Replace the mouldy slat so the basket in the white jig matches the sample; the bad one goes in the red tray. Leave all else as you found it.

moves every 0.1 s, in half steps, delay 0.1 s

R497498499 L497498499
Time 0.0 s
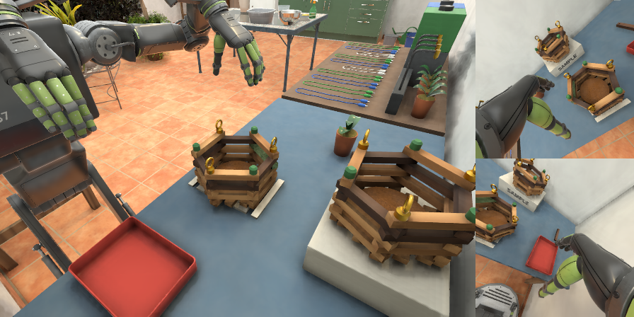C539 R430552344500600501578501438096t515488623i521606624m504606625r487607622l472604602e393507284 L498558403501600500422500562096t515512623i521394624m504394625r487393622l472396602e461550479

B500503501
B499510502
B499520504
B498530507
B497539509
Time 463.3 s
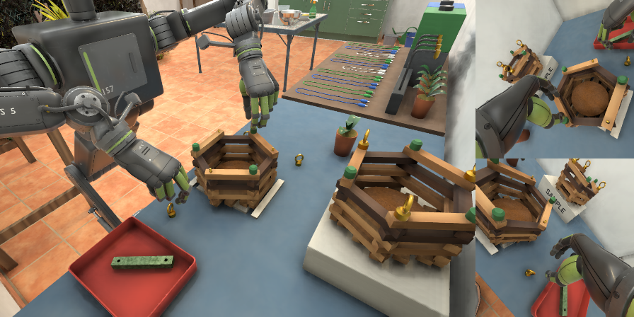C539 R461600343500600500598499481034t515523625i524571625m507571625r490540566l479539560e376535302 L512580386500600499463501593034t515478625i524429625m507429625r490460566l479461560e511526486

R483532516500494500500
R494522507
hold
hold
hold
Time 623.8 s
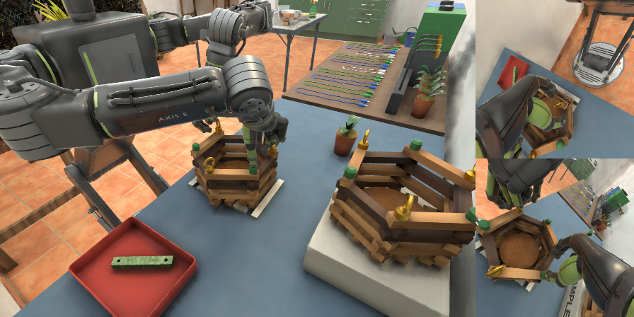C539 R511586358500600499539501592034t515522624i524571626m507572626r490540566l479539560e432544324 L486585394527594521573466559050t515485624i524421625m506421626r490460566l479461559e514536466

L503498497500396500500e497472529
L503498497500394500500
L506498498500394500500
L506498500500394500500
L505500502502394499500
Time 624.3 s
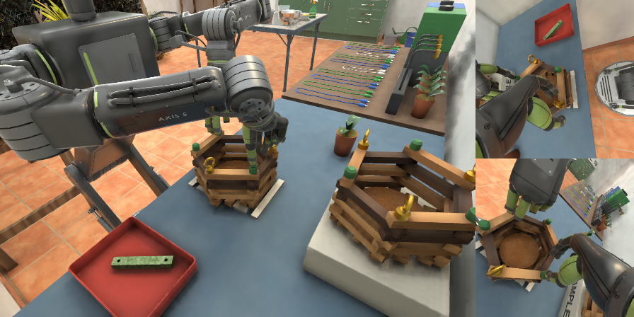C539 R511586358500600499539501592034t515522624i524571626m507572626r490540566l479539560e432544324 L487585394496594534490466594050t515485624i524421625m506421626r490460566l479461560e513529472

Rt498502501 L505500502502394499500e491466493
L505498502499394498500
L504498505499394498500t500495500i500505500m500505500
L502498506502392499500e489472472
L502498506502394499500t500495500i500505500m500506500
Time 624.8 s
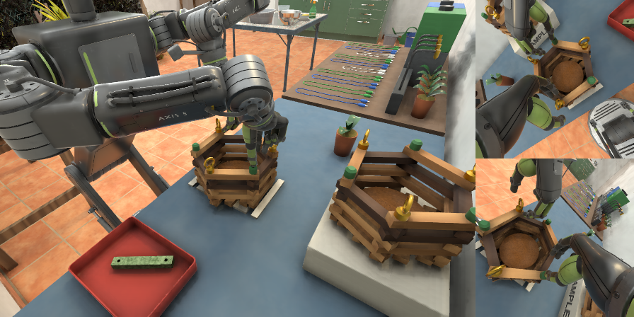C539 R511586358500600499539501592034t515522625i524571626m507572626r490540566l479539560e432544325 L487585394470594515415466541042t515482624i524424625m506425626r490460566l479461560e510521468

Rt498502499 L502498506502394499500t500496500i500504500m500506500
L500498504500398500500t500496500i500504500m500506500e487478468
Rt499501499 L498500505500414500500t500496500i500504500m500506500
L498500505502436499500t500496500i500504500m500506500
L499498503500466500500t500496500i500504500m500506500
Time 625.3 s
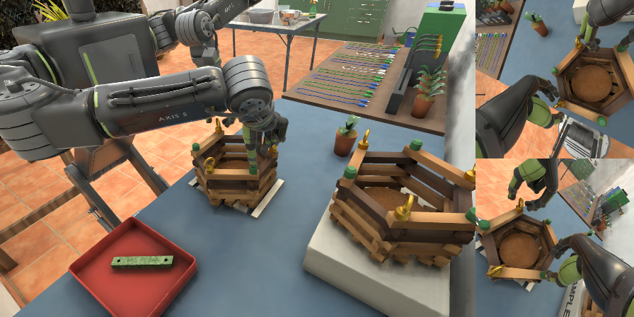C539 R511586358500600499539501592034t515522624i524571626m507572626r490540566l479539560e432544325 L487585394469594487413466463029t515476624i524431625m506434626r490460566l479461560e508516461

L500498500500488500500t500495500i500504500m500506500
Lt500495500i500504500m500506500
Lt500495500i500504500m500506500
Lt500495500i500504500m500506499
Lt500495500i500504500m500506499
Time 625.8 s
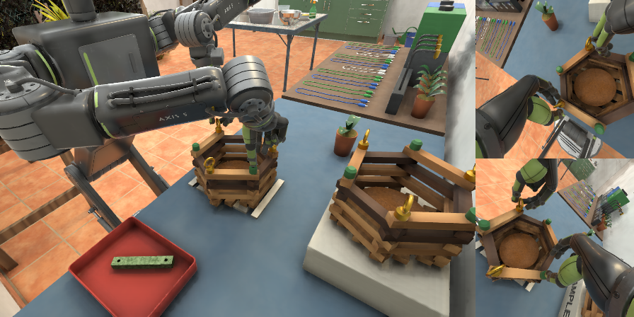C539 R511586358500600499539501592034t515522624i524571626m507572626r490540566l479539560e432544325 L487585394470594485416466458014t515469625i524437625m506443626r490460566l479461560e508516460

Lt500495500i500504500m500506500
Rt499502501 Lt500495500i500505500m500500499
Lt500495500i500505500m500499499
Lt499500500i500505500
Li500505500
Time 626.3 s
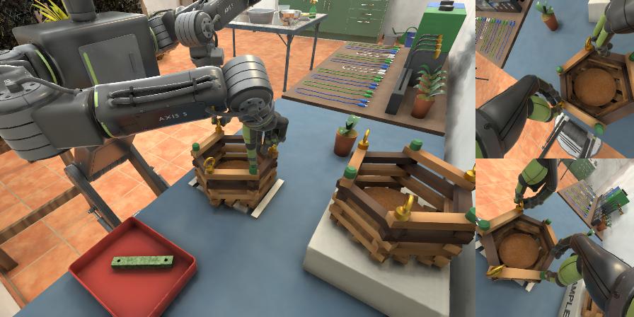C539 R511586358500600499539501592034t515522625i524571626m507572626r490540566l479539560e432544325 L487585394470594485415466459005t515464625i524444625m507444625r490460566l479461560e508516460

Lt500501499
Lt501491498i499502499m500503499r500500499l500500499
Lt501485496i498504498m499506498r500500497l500500497
L497498499500514500500t502482495i498506497m499507497
L499498498500538500500t501487495m499505497r500500497l501500497
L501500497498564501500t501489496r500500497
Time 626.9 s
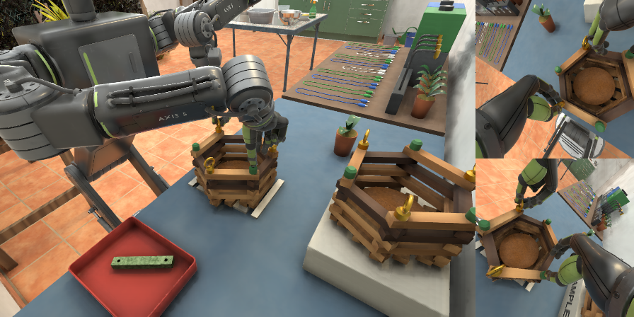C539 R511586358500600499539501592034t515523625i524571626m507572626r490540566l479539560e432544325 L487585394468594490411466470001t515461624i524445625m506445625r490460563l479461556e508517461

Rt499501499 L500500496498588501500l501499498e509512527
L498498494500602500500i499506498r500500497l500500498
L495498493500606500500
L495498493499606503500t500487496m500505498r500499497l500500498
Rt499502500 L494498496499606503500t500485495i498508497m500506498l500499498e509522527
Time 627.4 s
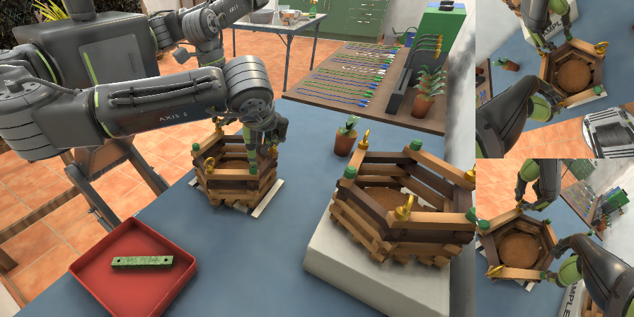C539 R511586358500600499539501592035t515522624i524571626m507572626r490540566l479539560e432544324 L487585394472594520423466554002t515462624i524445625m506445624r490460559l479460553e511523468

L492498497498606501500t501484494i498509496m500507497r500499498
L490498497498606501500t500486495i498508497r500499498l500499499
L491500499500606500500t501484494i498509496l500499499
L489498500500606500500r500499499
L490498502501606502500t500486495i499508497r499499499e507528491
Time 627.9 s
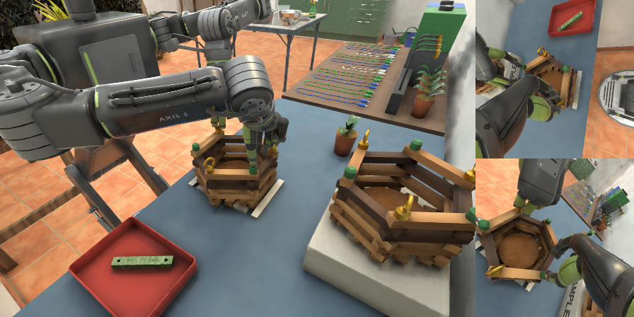C539 R512586358500600499539501592035t515522624i524571626m507572626r490540566l479539560e432544324 L487585393502594534504466594001t515461624i523445625m506445625r490458556l478458551e513530471

L491498504499606503500t500488496i499507498m500506498e504524483
Rt499503501 L491498506498606501500t501486495i499508497m500506497e503522480
L492498507500608500500t501487495i499507497e502522473
L494498507500596500500t500489496i499506498m499504498r500499500e501520471
L496498506500576500500t501487496m499505498e500516474
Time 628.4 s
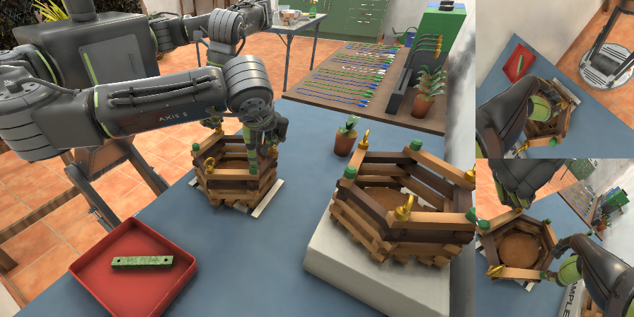C539 R511586358500600499539501592034t515523625i524571626m507572626r490540566l479539560e432544324 L486585394529594517581467549001t514462624i524445625m507446624r490457556l478458551e514536466

L498498505500550500500t501493498i499503499m500502499
L499498503502522499500t500499500i500500499m501500500r500501500
Lt500502500i500498500m501497500
Lt500504500i500496500m500495500
Lt501510499i500489500m500490500r500501502l500501501
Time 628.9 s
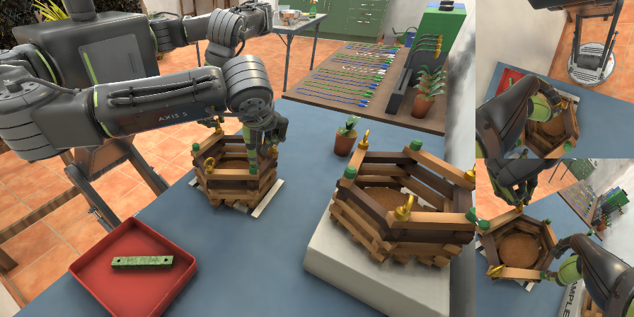C539 R511586358500600499539501592034t515523625i524571626m507572626r490540566l479539560e432544324 L486585394532594510590466529007t513465625i523443625m507443625r490458556l478458551e514538463

Rt499501499 Lt501522499i500478500m500479501r500500504l500501504
Lt501519500m500481501r500501503l500501503
Lt501512500i500489500m499488500r500501506l501501505
hold
Lr500501504l500500503
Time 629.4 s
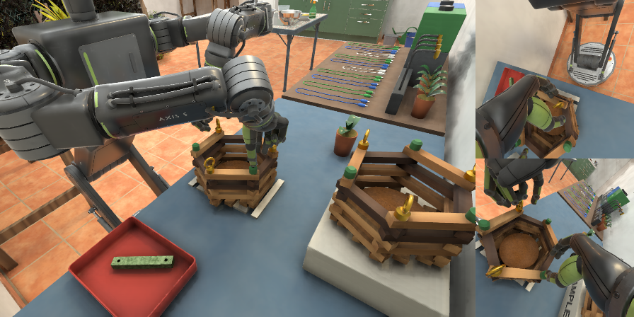C539 R511586358500600499539501592034t515522624i524571626m507572626r490540566l479539560e432544324 L486585394532594511589466529049t515486624i524421625m506421625r490460563l478460557e514538463

Lr500500502l500500502
Lr500500502
L500498500500486500500
L499498498500464500500t500499500
L501500497500436500500l501501501e500486522
Rt499502501 L503500497500412500500
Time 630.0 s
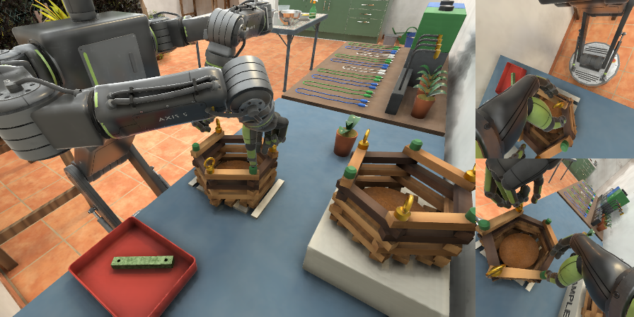C539 R511586358500600499539501592034t515522624i524571626m507572626r490540566l479539560e432544324 L486585394530594517582466546050t515486624i524421625m506421625r490460566l478460559e514536466

L505498496500398500500
L503498497500394500500
L504498498500394500500e493466520
L506498498500394500500
L506498500502394499500
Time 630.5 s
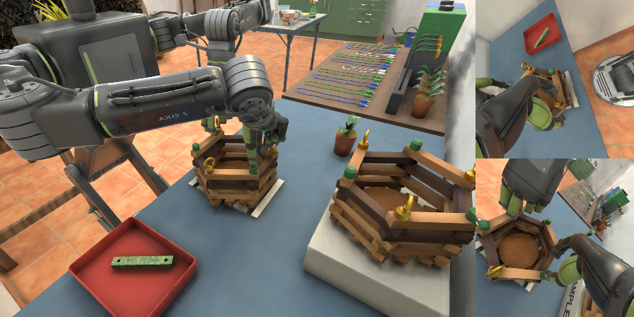C539 R511586358500600499539501592034t515522625i524571626m507572626r490540566l479539560e432544325 L487585394503594534509466594049t515486624i524421625m506421625r490460566l479461560e513529472

L505500502502394499500
Rt500502500 L503500503501394497500
L503498503499394498500e489468483
L504498505500394500500t500495500i500505500m500505500
L502498506502394499500
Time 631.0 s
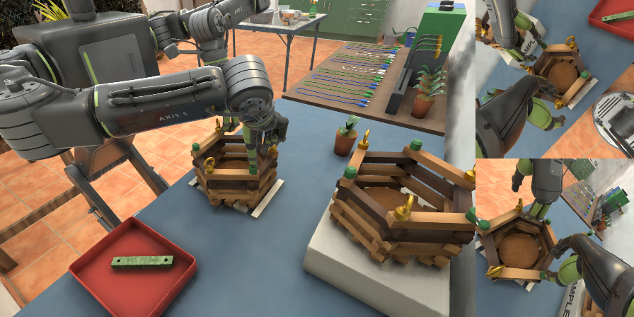C539 R511586358500600499539501592034t515522625i524571626m507572626r490540566l479539560e432544325 L487585394473594520425466557049t515485624i524421625m506421625r490460566l479461560e511521469

L500500506502394499500t500495500i500505500m500505500e488474466
Rt500502499 L500498506500392500500t500496500i500505500m500505500
L500498506500404500500t500496500i500505500m500505500
L500498504502424499500t500496500i500505500m500505500
L499498503502452499500t500496500i500505500m500505500
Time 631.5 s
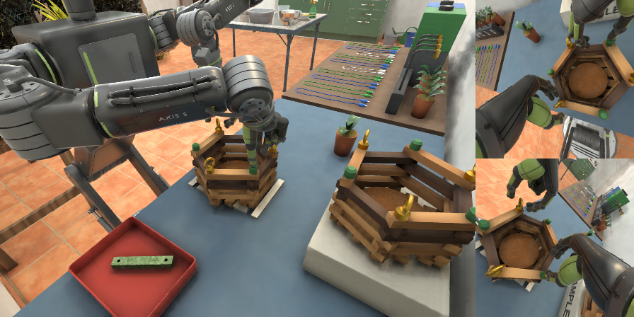C539 R511586358500600499539501592034t515523624i524571626m507572626r490540566l479539560e432544324 L487585394467594490410466472033t515478624i524430625m506430625r490460566l479461560e508516461

Rt499501500 L499498503500478500500t500496500i500505500m500504500
L498500501t500496500i500505500m500505500
Lt500496500i500505500m500505500
Lt499496500i500505500m500505500
Rt499502501 Lt499495500i500505500m500505500
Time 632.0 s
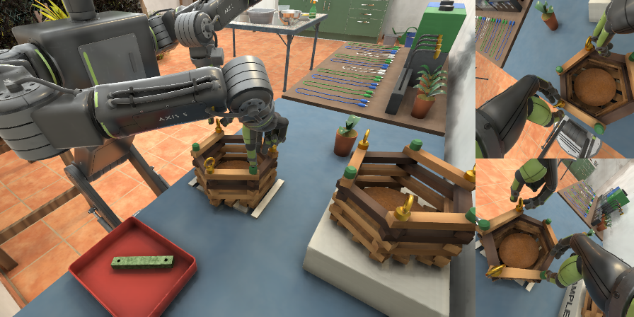C539 R511586358500600499539501592034t515522624i524571626m507572626r490540566l479539560e432544324 L487585394470594485416466458019t516472624i524438625m506438625r490460566l479461560e508516460

Lt500495500i500505500m500505500
Lt500495500i500505500m500505500
Lt500495500i500505500m500505500
Lt500495500i500505500m500499500
L498498501t500495500i500505500m500499500
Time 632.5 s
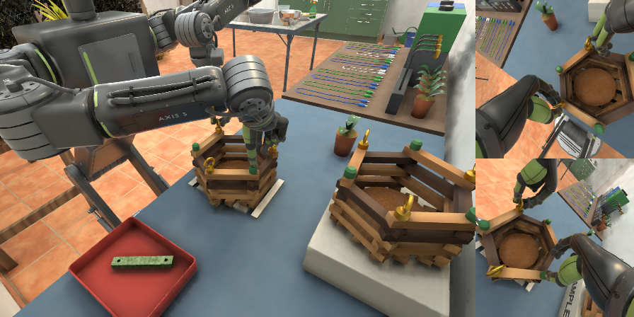C539 R511586358500600499539501592034t515522625i524571626m507572626r490540566l479539560e432544324 L487585394469594485416466459005t515465625i524445626m506444626r490460566l479461560e508516460

Lt500497499i500502499m500503499
Lt501492497i498505498m500507498r500500498l500499498
L499500498500514500500m500506498r500500497l501500497e497494503
L499500498500538500500t501491497i499505498r500500497l501500497
L498498496500564500500t501489496i499506497m499505497r500500497l501500497
